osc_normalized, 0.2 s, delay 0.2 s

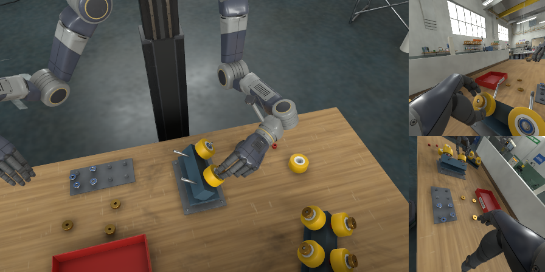R 389 -492 153, 0 1 -100, 71 70 0, 96, tips 15 -12 123, 21 106 124, 4 106 125, -13 107 122, -28 104 102. L 524 57 126, 0 -71 -71, -76 46 -46, 38, tips 15 -20 125, 24 -73 125, 7 -73 125, -10 -40 66, -21 -39 59. Base. Camera 1010 -122 870, -63 16 -76, 25 97 0

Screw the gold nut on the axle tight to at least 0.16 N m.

[0.000, 0.000, 0.000, 0.000, 0.000, 0.000, -1.00, 0.000, 0.000, 0.000, 0.000, 0.000, 0.000, 0.000, 0.000, 0.000, 0.000, 0.000, 0.000, 0.000, 0.000, 0.000, 0.000, -0.003, 0.002, -0.007, 0.396, 0.391, 0.21, 0.000, 0.000, 0.000, 0.000, 0.000, 0.000, 0.000, 0.000, 0.000, 0.000, 0.000, 0.000, 0.000, 0.000, 0.000, 0.000, 0.000, 0.000]
